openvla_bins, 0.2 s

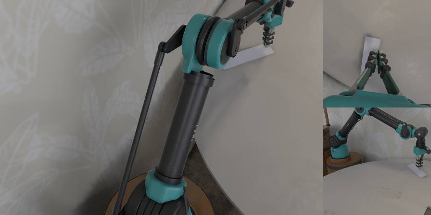R 407 -252 1330, 15 57 81, 29 76 -58, 3. Camera 1810, -16 -56 -81

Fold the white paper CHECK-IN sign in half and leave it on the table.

121 118 104 128 129 128 86
